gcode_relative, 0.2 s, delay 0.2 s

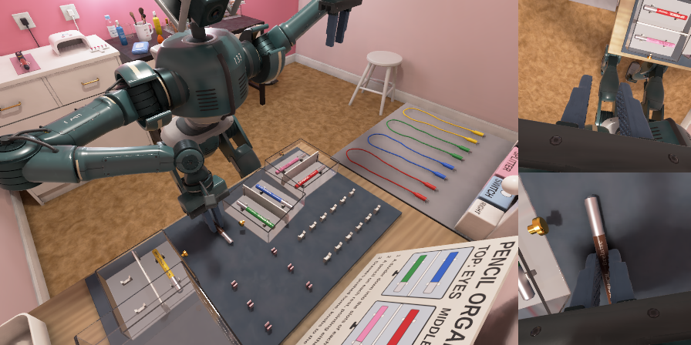R 375 -234 23, 26 0 -97, 3 -100 0, 11. L 323 235 355, 0 0 -100, 0 -100 0, 28. Base. Camera 761 -393 599, -56 45 -70, 65 76 -3

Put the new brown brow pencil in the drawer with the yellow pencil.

T1 G91 G1 X0.6 Y-2.6 Z32.1 A0.0 B0.0 C-0.3 S0.1
